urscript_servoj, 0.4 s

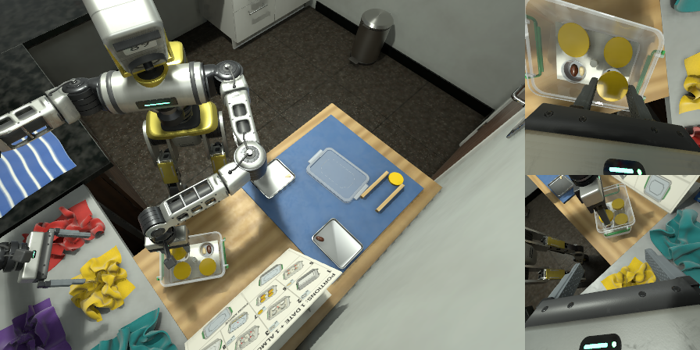R joints 103 55 -103 75 -39 76 -77, 511 -226 199, -1 71 -71, 100 1 0, 110. L joints 88 9 -91 77 -98 85 69, 498 -8 81, 12 0 -99, 2 -100 0, 52. Torso joints 395. Base. Camera 725 230 960, -45 6 -89, 15 99 -1
servoj([1.7976, 0.9522, -1.8020, 1.3171, -0.6741, 1.3260, -1.3358]) # right
rq_move(0) # right
servoj([1.5404, 0.1614, -1.5969, 1.3456, -1.7053, 1.4918, 1.2084]) # left
rq_move(135) # left
set_torso([0.395])
set_base([0.000, 0.000, 0.0000])

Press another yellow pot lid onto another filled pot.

servoj([1.4995, 0.1586, -1.6223, 1.3347, -1.7380, 1.4497, 1.2081]) # left
rq_move(158) # left
set_base([0.000, 0.000, 0.0004])
